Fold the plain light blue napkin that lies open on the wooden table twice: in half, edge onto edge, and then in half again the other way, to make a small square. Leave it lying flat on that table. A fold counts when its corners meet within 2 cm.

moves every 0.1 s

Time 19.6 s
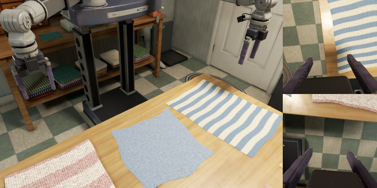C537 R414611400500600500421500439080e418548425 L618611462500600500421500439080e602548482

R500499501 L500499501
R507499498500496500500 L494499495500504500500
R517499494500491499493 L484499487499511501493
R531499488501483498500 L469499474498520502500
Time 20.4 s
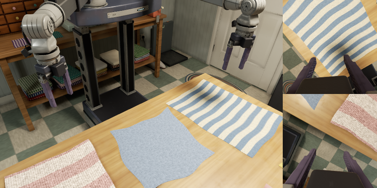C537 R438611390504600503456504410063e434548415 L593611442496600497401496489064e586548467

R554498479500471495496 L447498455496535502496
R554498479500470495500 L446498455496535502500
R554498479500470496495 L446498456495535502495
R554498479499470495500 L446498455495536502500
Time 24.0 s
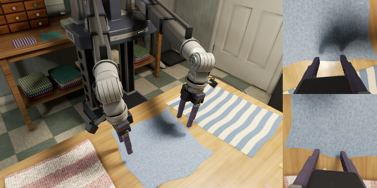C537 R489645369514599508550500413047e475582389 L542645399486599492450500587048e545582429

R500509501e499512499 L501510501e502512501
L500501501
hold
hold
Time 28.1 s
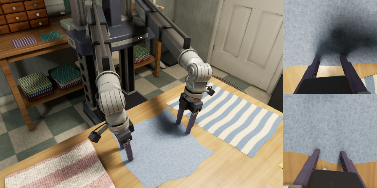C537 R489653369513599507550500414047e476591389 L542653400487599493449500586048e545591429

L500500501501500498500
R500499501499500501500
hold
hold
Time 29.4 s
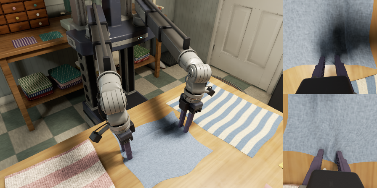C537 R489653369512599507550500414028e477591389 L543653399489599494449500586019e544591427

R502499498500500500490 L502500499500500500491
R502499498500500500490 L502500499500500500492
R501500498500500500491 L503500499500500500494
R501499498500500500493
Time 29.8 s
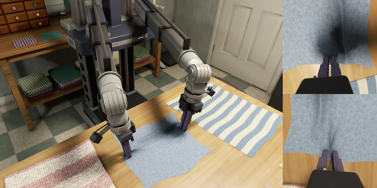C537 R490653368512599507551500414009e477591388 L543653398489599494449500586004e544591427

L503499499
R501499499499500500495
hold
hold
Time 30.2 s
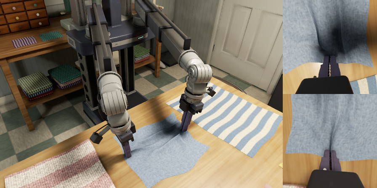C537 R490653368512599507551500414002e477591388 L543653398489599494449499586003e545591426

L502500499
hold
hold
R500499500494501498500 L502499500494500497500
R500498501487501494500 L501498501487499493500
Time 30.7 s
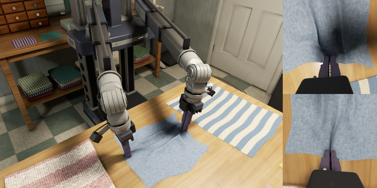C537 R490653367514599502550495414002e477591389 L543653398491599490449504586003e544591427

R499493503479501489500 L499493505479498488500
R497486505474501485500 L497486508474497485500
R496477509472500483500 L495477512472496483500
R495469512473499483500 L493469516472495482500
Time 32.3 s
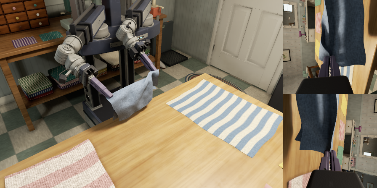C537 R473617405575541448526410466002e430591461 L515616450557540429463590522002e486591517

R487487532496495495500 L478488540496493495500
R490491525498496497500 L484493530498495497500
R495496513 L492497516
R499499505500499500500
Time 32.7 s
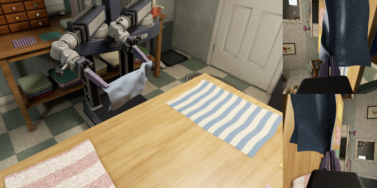C537 R470614414578537450524408469002e425591470 L509614460563536431466592517002e478591527

R501499500 L500499501
hold
L501499501500499500500
hold
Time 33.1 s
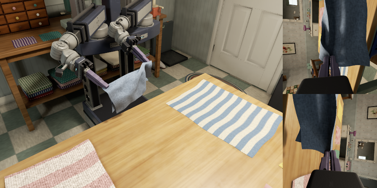C537 R470614414579537450524408470002e425591470 L509614461563536432466592517002e478591527

L501500500
hold
hold
hold
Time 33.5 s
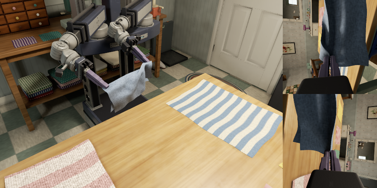C537 R470614413578537450524408470002e425591470 L509614460563536432465592517002e478591527

L502499501
hold
hold
hold
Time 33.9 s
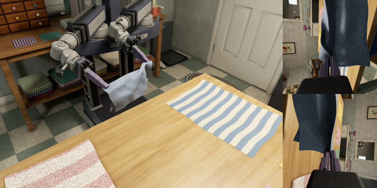C537 R470614414579537450524408470002e425591470 L509614460563536432466592517002e478591527

hold
hold
hold
hold
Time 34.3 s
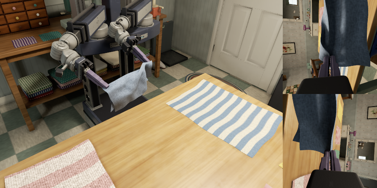C537 R470614414579537450524408470002e425591470 L509614460563536432466592517002e478591527

hold
hold
hold
hold
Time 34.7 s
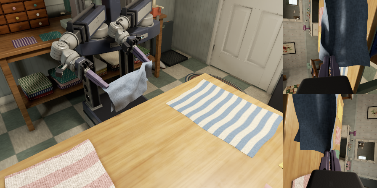C537 R470614414579537450524408470002e425591470 L509614460563536432466592517002e478591527

hold
hold
R502500500 L502500500
R507504495501500502500 L507505496502500502500
R514509489503499504500 L514511490504501504500
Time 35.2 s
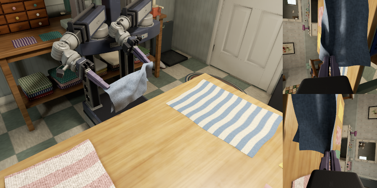C537 R471615413578538450525408469002e426591469 L510615460563537432465592518002e478591526

R523516481505499507500 L523518482506501507500
R529521476507499509500 L530522476508501509500
R534523473508499510500 L534524473508501509500
R534523473508499510500 L534523473509501510500
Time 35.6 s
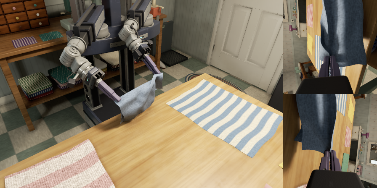C537 R481622404575550456535414462002e435591457 L521623451557550435456585527002e489591516

R533525474509499512500 L533525475509501511500
R530528476511499513500 L531528476510501514500
R527532479514498515500 L527532479511503517500
R523532482517496515500 L523533482512504520500
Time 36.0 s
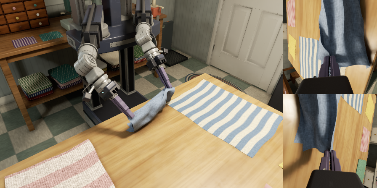C537 R493633394565568466549428451002e450591440 L532634441545568442442571539002e504591502

R519531486519495515500 L519531486511504522500
R515527488521495515500 L516527489510505524500
R513523491521495516500 L513523491510505524500
R511519491521495517500 L511518492511505524500
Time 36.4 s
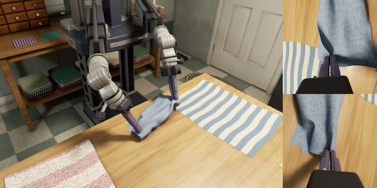C537 R500646388549587495566459437002e463591419 L540646435514587453426541554002e524591491

R510514492521495517500 L510514492512505524500
R509509493521495517500 L509509493512505524500
R508504494521495517500 L508504494512505524500
R507499495520495517500 L507500495512505523500
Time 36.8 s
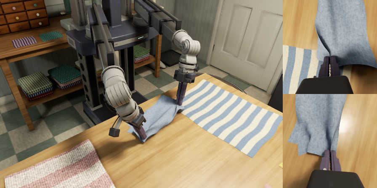C537 R504650385527593524576494435002e479591397 L543649432482593469422506563002e545591478

R506496496516496514500 L506496496511504519500
R504494497512497511500 L505495498508503514500
R502495499507498506500 L503495500504502508500
hold
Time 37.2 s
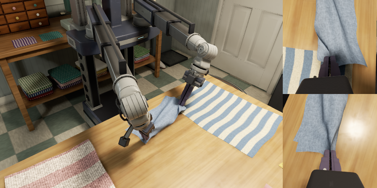C537 R505648384514591539578514439002e489591384 L545648431465591478425487565003e558591468

hold
L500499502
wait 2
R500497500 L500498501
R500493500e500494500 L500493501e500494499
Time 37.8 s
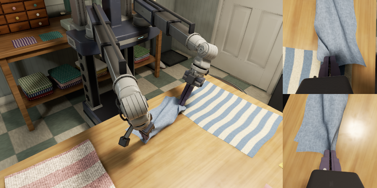C537 R505648384515591539578513439002e489591384 L545648431465591478425487565003e558591468

R500486501e500488500 L500487501e500488499
R499479501e500481500 L500479501e501481499
R499473501e500477499 L500473502e502477500
R500468500e499475496 L500469501e503475501
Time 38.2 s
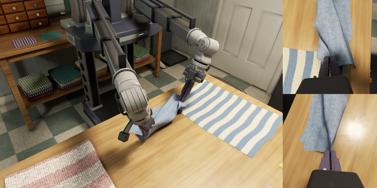C537 R505642384515591539578514439002e489584384 L544642431465591478425487565003e558584468

R500467501e500475495 L501468501e504475501
R500468500e500476496 L501468501501500499500e503476500
R500469501e500476499 L500470502e502476500
R500469501e500476499 L500469502e501476500
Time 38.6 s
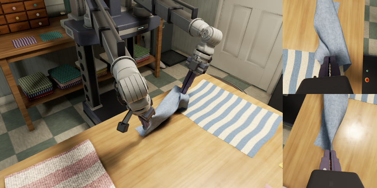C537 R505631384515590540578514439002e489574383 L545631431463590478426486565003e559574468

R500470501e500476499 L500470501e501476500
R500469500e500476498 L501469501e502476500
R500470500e500476499 L500470501e500476499
R500469501e500476499 L500469502e501476500
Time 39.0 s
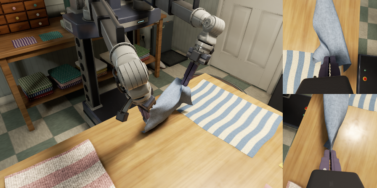C537 R505621384515590540578514439002e489564383 L545621431463590478426486565003e559564468

R499469501e500476499 L500469502e501476500
R499469501e500476499 L500469502e501476500
R500470500e500476499 L500471501e500476499
R500474500e501476502 L500474501e498476498
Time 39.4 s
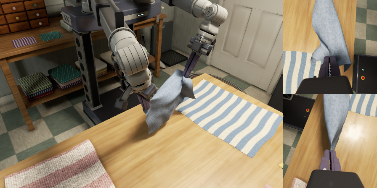C537 R505612384515590540578514439002e489554383 L545612431463590478426486565003e558554469

R500480501e502480503 L501480501e498480497
Re501489503 Le499489498
R500496501 L500496502
L500499501
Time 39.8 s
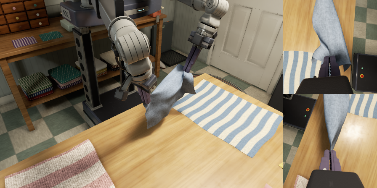C537 R505606384515591539578513439002e489549384 L545606431465591479425487565003e558549468

hold
hold
hold
hold
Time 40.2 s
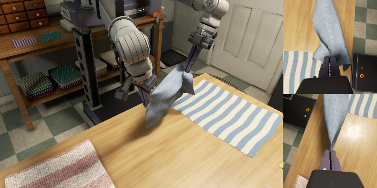C537 R505606384515591539578513439002e489549384 L545606431465591479425487565003e558549468

R492500506498500501500 L493500507501500499500
R484501513497500501500 L485502514501500497500
R473503522495500501500 L474503523502500495500
R467503527493500501500 L467504529503500494500
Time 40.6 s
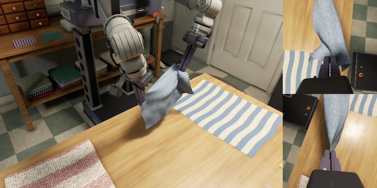C537 R500607388514592536578512438002e485549391 L539607435468593480425488565003e551549472

R463504530493500501500 L464504531503500494500
R463503530493500502500 L464504531503500493500
R463503531493500502500 L464504531503500493500
R463503530492500502500 L464503532504501493500
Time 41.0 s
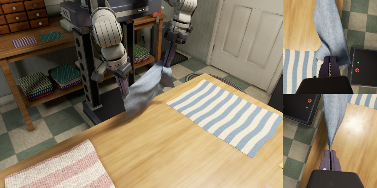C537 R486609400512596527578508437002e473549408 L525609447477596484424493564003e534549482

R463503531492500502500 L464503532504501494500
R463502530493500502500 L464503531503500494500
R463502530493500502500 L463503531503500494500
R464501529493500502500 L465502531503500493500
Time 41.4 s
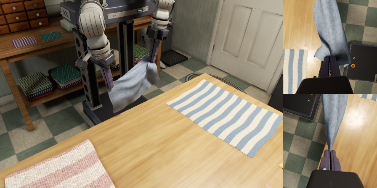C537 R471611412510598517577503437002e461549427 L511611459485598488423497564003e517549492

R470501525494500501500 L471501526503500494500
R478500518495500501500 L479500519502500496500
R489500509 L489500510
L496500504501500500500
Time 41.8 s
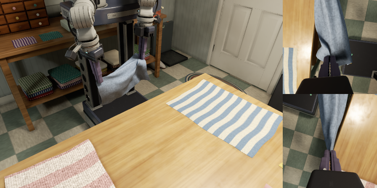C537 R462611420509599510577499437002e453549439 L501611467492599490423500564003e506549499

R500499500
hold
L502499501
hold
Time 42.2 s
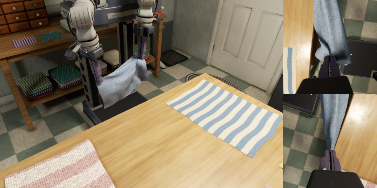C537 R462611420509599510577500437002e453549439 L501611467491599491423499564003e506549498

hold
hold
hold
hold
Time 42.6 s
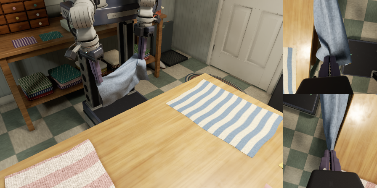C537 R462611420509599510577500437002e453549439 L501611467491599491423499564003e506549498

hold
hold
hold
hold
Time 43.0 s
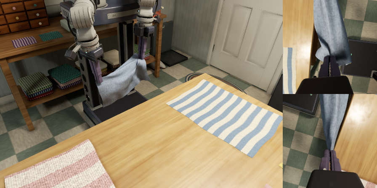C537 R462611420509599510577500437002e453549439 L501611467491599491423499564003e506549498

hold
hold
hold
hold
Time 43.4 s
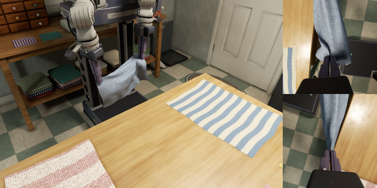C537 R462611420509599510577500437002e453549439 L501611467491599491423499564003e506549498

L501500501504500497500
L501501501508500493500
L501501500513501489500
L501498501517501486500
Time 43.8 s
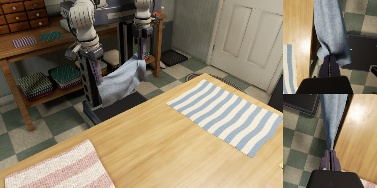C537 R462611420509599510577500437002e453549439 L501612467499600500423500564003e502549493

L501494501519500484500
L501489502519500484500
L501488502516500487500
L501489501512500490500
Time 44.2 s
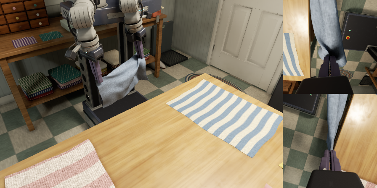C537 R462611420509599511577500437002e453549439 L501609467519595523423500564002e492549478

L501493502507500495500
L502496502503500498500
hold
hold
